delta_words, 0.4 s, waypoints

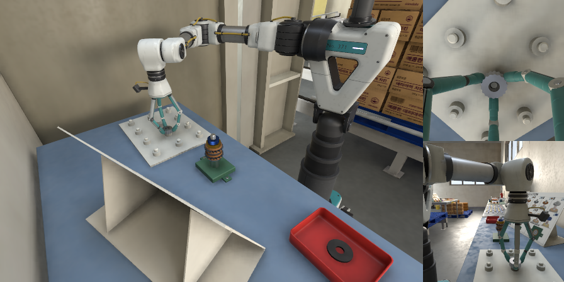R -200 455 758, 0 100 0, 56 0 83, 33, tips 0 -22 198, 20 12 199, -20 12 199. Base. Camera 490, -3 57 82, 100 6 0

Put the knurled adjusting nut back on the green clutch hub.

R right 10 up 53 near 11 ccw 4 close 15t500518494i477486490m524485490 B500500500
